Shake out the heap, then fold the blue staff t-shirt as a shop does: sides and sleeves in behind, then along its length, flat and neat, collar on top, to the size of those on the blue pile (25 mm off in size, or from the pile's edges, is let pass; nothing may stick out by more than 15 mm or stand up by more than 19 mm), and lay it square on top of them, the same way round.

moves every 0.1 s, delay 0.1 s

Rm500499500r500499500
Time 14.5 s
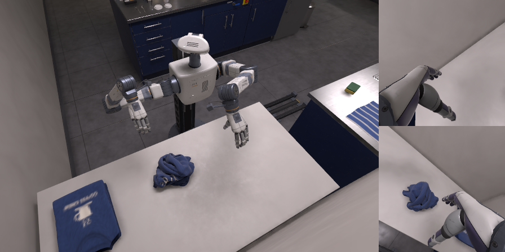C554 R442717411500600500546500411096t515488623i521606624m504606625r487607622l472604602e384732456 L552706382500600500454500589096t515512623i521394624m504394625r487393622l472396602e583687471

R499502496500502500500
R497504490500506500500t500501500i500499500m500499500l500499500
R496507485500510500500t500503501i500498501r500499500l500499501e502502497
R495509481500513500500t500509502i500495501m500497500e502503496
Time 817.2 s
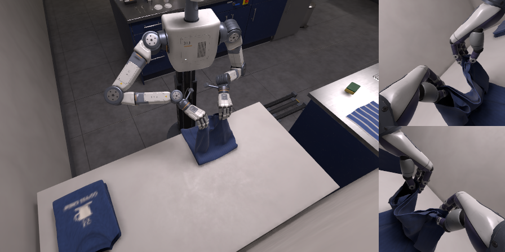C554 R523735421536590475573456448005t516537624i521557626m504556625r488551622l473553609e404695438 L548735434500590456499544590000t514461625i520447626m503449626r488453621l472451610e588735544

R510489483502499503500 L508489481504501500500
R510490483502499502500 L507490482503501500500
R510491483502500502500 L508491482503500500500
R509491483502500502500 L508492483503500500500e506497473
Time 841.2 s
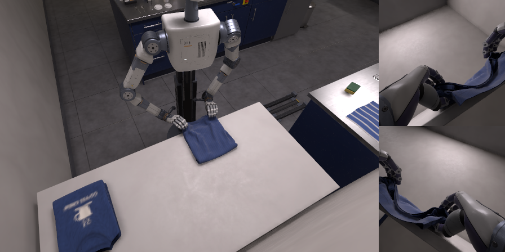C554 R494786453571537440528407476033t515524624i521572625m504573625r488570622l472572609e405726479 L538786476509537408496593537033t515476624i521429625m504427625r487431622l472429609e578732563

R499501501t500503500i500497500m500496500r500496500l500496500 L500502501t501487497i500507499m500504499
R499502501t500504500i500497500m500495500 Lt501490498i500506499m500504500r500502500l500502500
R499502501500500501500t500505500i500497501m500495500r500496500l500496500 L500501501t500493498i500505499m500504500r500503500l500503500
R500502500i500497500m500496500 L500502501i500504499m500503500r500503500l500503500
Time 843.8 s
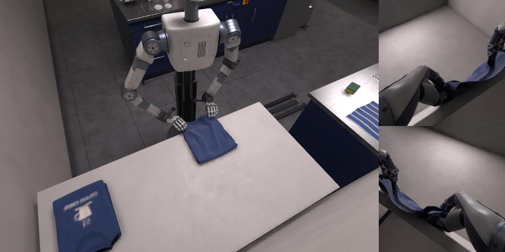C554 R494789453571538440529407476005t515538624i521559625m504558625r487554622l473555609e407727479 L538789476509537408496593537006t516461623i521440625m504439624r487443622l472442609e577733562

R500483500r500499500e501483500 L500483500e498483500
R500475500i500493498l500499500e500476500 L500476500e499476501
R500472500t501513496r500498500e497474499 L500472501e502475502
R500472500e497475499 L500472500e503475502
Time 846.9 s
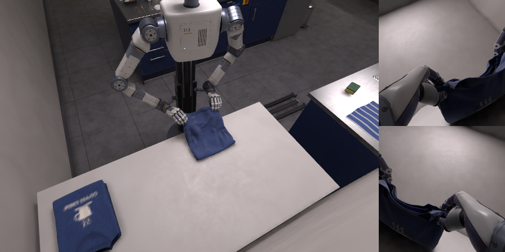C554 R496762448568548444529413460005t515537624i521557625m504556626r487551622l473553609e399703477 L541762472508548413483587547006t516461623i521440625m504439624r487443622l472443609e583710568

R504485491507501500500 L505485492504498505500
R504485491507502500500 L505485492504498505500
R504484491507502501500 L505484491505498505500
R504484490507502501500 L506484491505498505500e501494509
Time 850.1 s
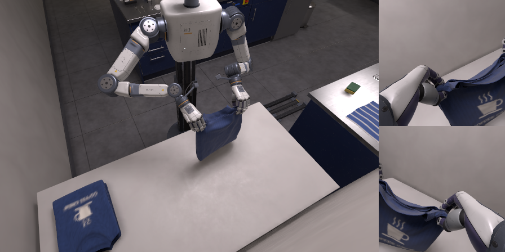C554 R517711401538591482543466417005t515537624i521557625m504556626r487551622l473553609e405676436 L565711425494591459456535583006t516462623i521441625m504440624r487444622l472443609e594717529

R503486487503500503500 L503486487505500501500
R503486488503500503500 L503486488504500501500t501488496i499508498m500503499r501502499l500501500
R502486489503501503500 L502486489504499501500
R501487490503501503500 L502487490504499501500
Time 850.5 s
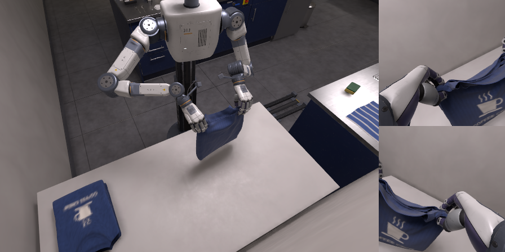C554 R518707396534593486544471415005t515537624i521557625m504556626r487551622l473553609e408670431 L566706421493593464456529585005t516462624i521442625m504441625r487444622l472444609e593717516

R501488490503500503500 L501488490504500501500t501487496m500503499r500502500
R501489491503500502500 L501489491503500500500
R502489492502500502500 L501489492503500500500i500508497l500501500
R501490493502500502500 L501490493503500500500t501486495m500503499
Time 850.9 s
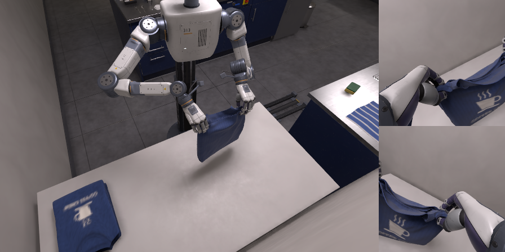C554 R519701392530595490545476414005t515537624i521557625m504556626r487551622l473553609e410666428 L566701417492595470455523586005t516462624i521442626m504442625r488446622l472444609e592715507

L501494496r500502499
R500498499
hold
hold
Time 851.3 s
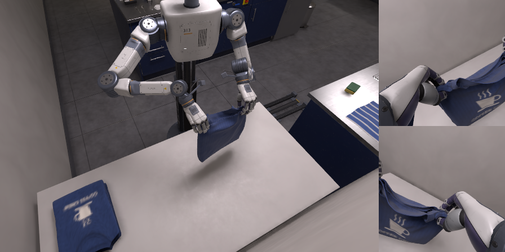C554 R519699390528596492546479414005t515537624i521557625m504556626r487551622l473553609e411664427 L567699415491596472455521587005t516462624i521443625m504442625r487446622l472445609e592714502

hold
hold
hold
hold
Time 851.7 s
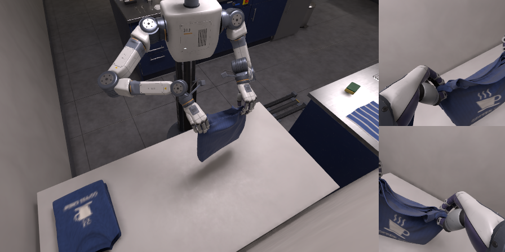C554 R519699390528596491546479414005t515537624i521557625m504556626r487551622l473553609e411664426 L567699415491596472455521587005t516462624i521443625m504442625r487446622l472445609e592714502

hold
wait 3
Re503517505
Re507532510
Re510541514
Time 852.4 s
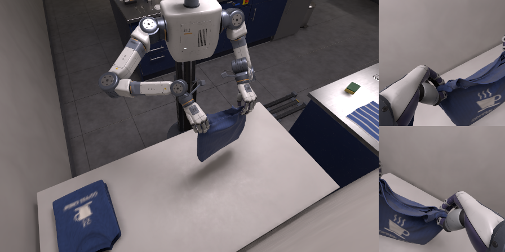C554 R519699390528596491546479414005t515537624i521557625m504556626r487551622l473553609e412666427 L567699415491596472455521587005t516462624i521443625m504442625r487446622l472445609e592714502

Re513540515
Re516540516
Re519539517
Re523539519
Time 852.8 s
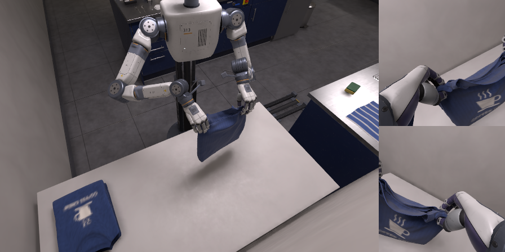C554 R519699390528596492546479414005t515537624i521557625m504556626r487551622l473553609e416682433 L567699415491596472455521587005t516462624i521443625m504442625r487446622l472445609e592714502

Re526538520
Re530537521
Re533535522
Re537533524
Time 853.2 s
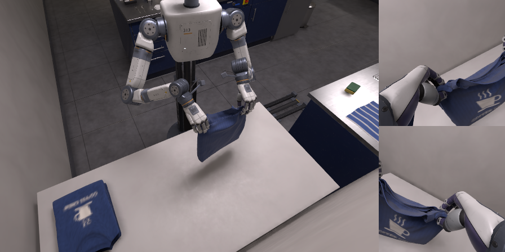C554 R519699390528596492546479414005t515537624i521557625m504556626r487551622l473553609e426698441 L567699415491596472455521587005t516462624i521443625m504442625r487446622l472445609e592714502

Re541529525
Re544526525
Re546522525
Re548517525
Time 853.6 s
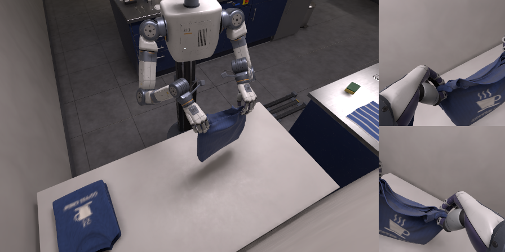C554 R519699390529595492546479414005t515537624i521557625m504556626r487551622l473553609e441710452 L567699415491596472455521587005t516462624i521443625m504442625r487446622l472445609e592714502

Re536510518
hold
hold
hold
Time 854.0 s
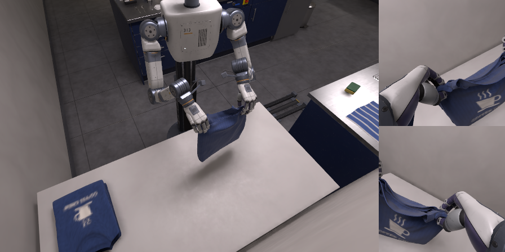C554 R520699390528596491546479414005t515537624i521557625m504556626r487551622l473553609e455715459 L567699415491596472455521587005t516462624i521443625m504442625r487446622l472445609e592714502

hold
hold
hold
B500498500
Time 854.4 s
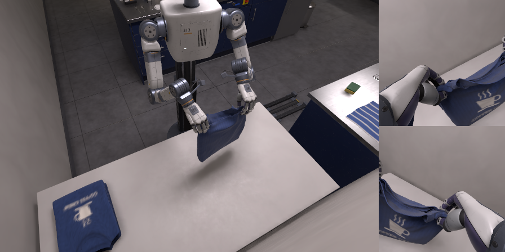C554 R519699390528596491546479414005t515537624i521557625m504556626r487551622l473553609e455715459 L567699415491596472455521587005t516462624i521443625m504442625r487446622l472445609e592714502

B501492501
B503484503
L497499499500500500500 B505475504
L496500498 B507466506
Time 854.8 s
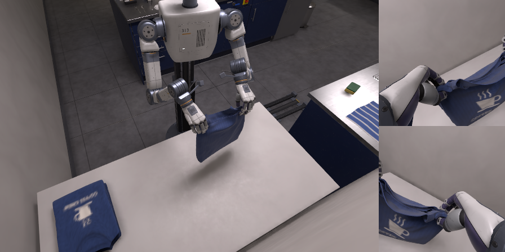C554 R517698389528596491546479414005t515537624i521557625m504556626r487551622l473553609e452715458 L564698414491596472454521586005t516462624i521443625m504442625r487446622l472445609e589714501

B508458507
B509451508
B510446509
B510442510
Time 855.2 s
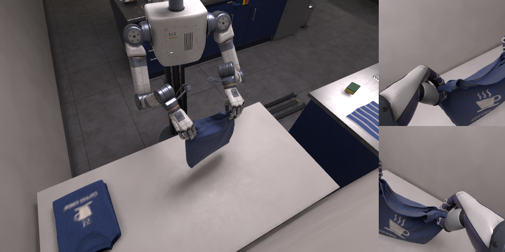C554 R502699380528596492548479415005t515537624i521557625m504556626r487551622l473553609e437715449 L548699406492596472452521585005t516462624i521443625m504442625r487446622l472445609e573714495

B510437510
B511433511
B511432511
B509432511
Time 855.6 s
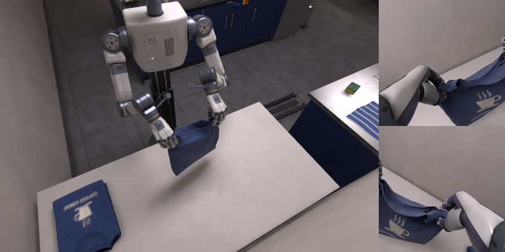C554 R481699368529596493551479416005t515537624i521557625m504556626r487551622l473553609e415715435 L526699395493596471450521584005t516462624i521443625m504442625r487446622l472445609e549714485

B508433511
B509434511
B508437510
B506440510
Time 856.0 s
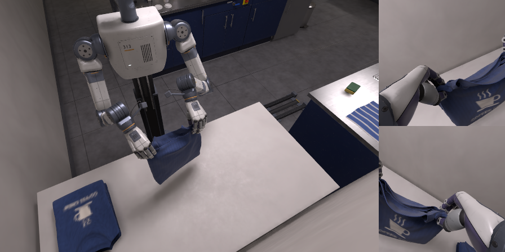C554 R458699356529596494553479418005t515537624i521557625m504556626r487551622l473553609e391715420 L503698385494596471447521582005t516462624i521443625m504442625r487446622l472445609e523714475

B505446509
B504453508
B504459506
B503466505
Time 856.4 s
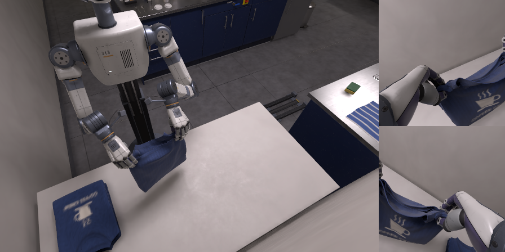C554 R441699346529595495555479420005t515537624i521557625m504556626r487551622l473553609e371715408 L484698376495596471445521581005t516462624i521443625m504442625r487446622l472445609e502714467

B502475504
B501484503
B500492501
hold
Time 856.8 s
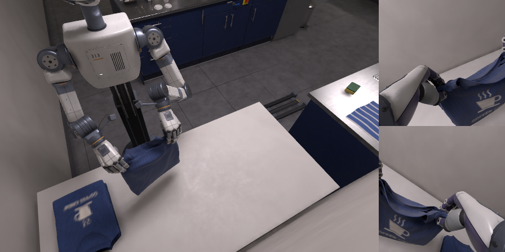C554 R433699342529595495556479420005t515537624i521557625m504556626r487551622l473553609e361715402 L477699372495596471444521580005t516462624i521443625m504442625r487446622l472445609e492714463

hold
hold
hold
hold
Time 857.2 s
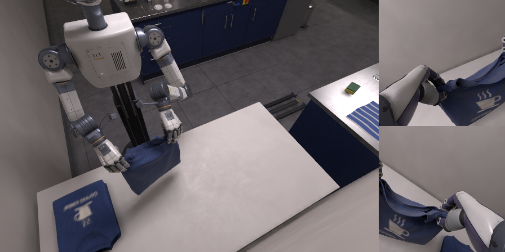C554 R434699342529596495556479420005t515537624i521557625m504556626r487551622l473553609e361715402 L478699373495596471444521580005t515462624i521443625m504442625r487446622l472445609e491714463

hold
hold
hold
hold
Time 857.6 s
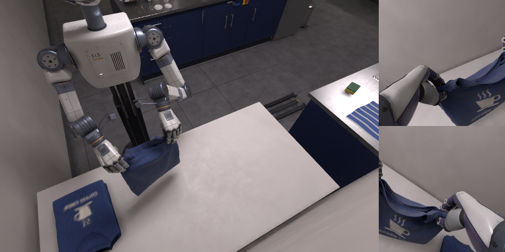C554 R434699342529596495556479420005t515537624i521557625m504556626r487551622l473553609e361715402 L477699373495596471444521580005t515462624i521443625m504442625r487446622l472445609e491714462

hold
hold
hold
hold
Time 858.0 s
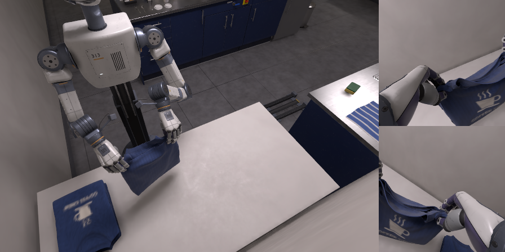C554 R434699342529596495556479420005t515537624i521557625m504556626r487551622l473553609e361715402 L477699372495596471444521580005t515462624i521443625m504442625r487446622l472445609e491714462

hold
hold
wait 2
B500496500
B501487500
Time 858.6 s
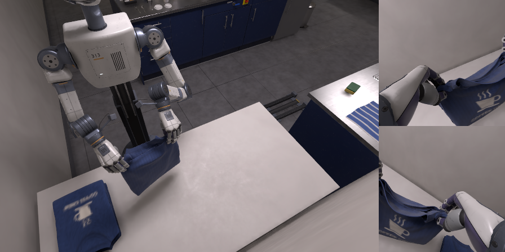C554 R434699342529596495556479420005t515537624i521557625m504556626r487551622l473553609e361715402 L477699372495596471444521580005t515462624i521443625m504442625r487446622l472445609e491714462

B502474500
B503461500
B503451499
B503442499
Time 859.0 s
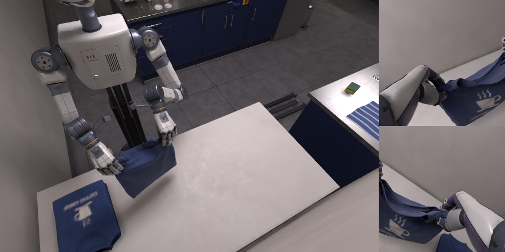C554 R426699338529596495556479420005t515537624i521557625m504556626r487551622l473553609e352715397 L470699369494595471444521580005t515462624i521443625m504442625r487446622l472445609e482714458

B504438500
B505439500
B505440500
B503444500
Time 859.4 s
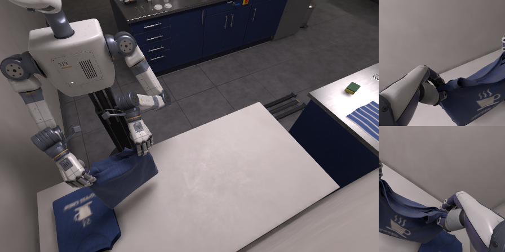C554 R400699326529595495556479420005t515537624i521557625m504556626r487551622l473553609e328715386 L444698356495596471444521580005t515462624i521443625m504442625r487446622l472445609e459714446

B503452500
B503462499
B502473500
B501487500
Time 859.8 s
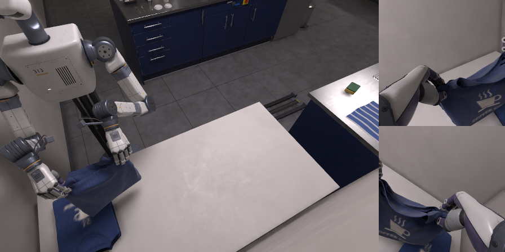C554 R380699315530595495556479420005t515537624i521557625m504556626r487551622l473553609e309715376 L424698346495596471444521580005t515462624i521443625m504442625r487446622l472445609e439714436

hold
hold
hold
hold
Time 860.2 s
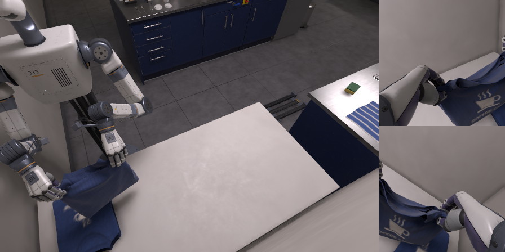C554 R379699314529596495556479420005t515537624i521557625m504556626r487551622l473553609e306715375 L422699345495596471444521580005t515462624i521443625m504442625r487446622l472445609e436714435

hold
hold
hold
hold
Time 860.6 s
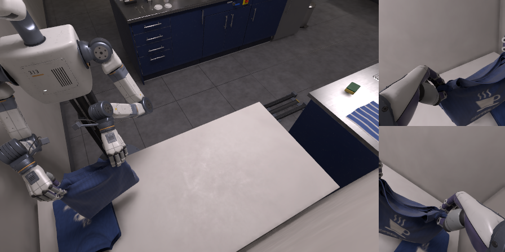C554 R378699314529595495556479420005t515537624i521557625m504556626r487551622l473553609e306715375 L422699345495596471444521580005t515462624i521443625m504442625r487446622l472445609e436714435

hold
hold
hold
hold
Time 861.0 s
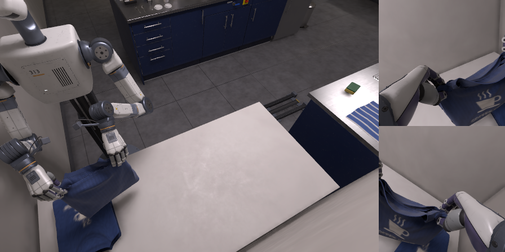C554 R379699315529596495556479420005t515537624i521557625m504556626r487551622l473553609e306715375 L422699345495596471444521580005t515462624i521443625m504442625r487446622l472445609e436714435

hold
hold
hold
hold
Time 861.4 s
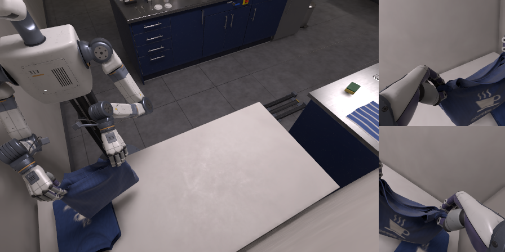C554 R378699314529596495556479420005t515537624i521557625m504556626r487551622l473553609e306715375 L422699345495596471444521580005t515462624i521443625m504442625r487446622l472445609e436714435

hold
hold
R495499500e494499498 L496500500
R491498501e487499495 L492500500500501501500
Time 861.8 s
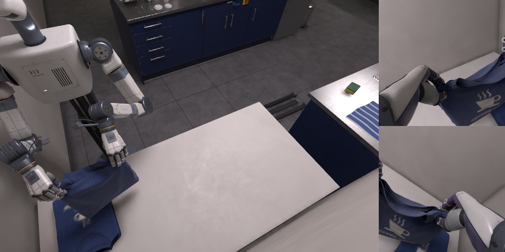C554 R378699314529596495556479420005t515537624i521557625m504556626r487551622l473553609e306715375 L422699345495596471444521580005t515462624i521443625m504442625r487446622l472445609e436714435

R487498501501501500500e483498494 L488499500
R485498501e481498494 L486499499500501501500
R484498501501501500500e477496493 L485500499500501501500
R483498501501501500500e474495492 L485500500500501502500
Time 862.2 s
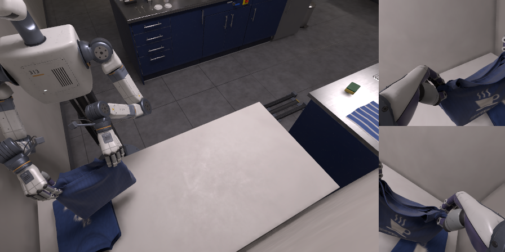C554 R373698315529596496555479419005t515537624i521557625m504556626r487551622l473553609e300715373 L417699344493595471445521581005t515462624i521443625m504442625r487446622l472445609e434714433

R483498502501501500500e477496495 L485500501500501502500
R482498502501501500500 L484500501500502502500
R481498503501501500500 L483500501500502502500
R480498503501501501500 L482500502500502502500
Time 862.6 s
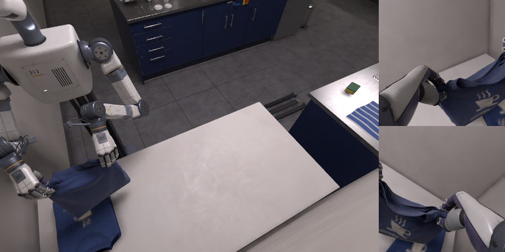C554 R366697315529596496554480418005t515537624i521557625m504556626r487551622l473553609e291713371 L411699344490595471446519582005t515462624i521443625m504442625r487446622l472445609e431715432

R480498505502501501500 L481500502500502502500
R479498505 L481500502500502502500e499499495
R479499505501502500500 L481500502500501502500e506496494
R478499505501502500500 L482500503500501502500e504497495
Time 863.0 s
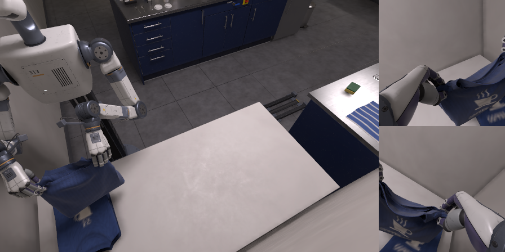C554 R358697317528596497553482417005t515537624i521557625m504556626r487551622l473553609e285714372 L403699345487595471448518583005t516462624i521443625m504442625r487446622l472445609e428716430

R479499506 L482500503500502502500e497499496
R479499507502501501500 L481500504500502503500e499499495
R479499508502502501500 L480499504500502503500e504496494
R479500508 L481500504500502502500e502497495
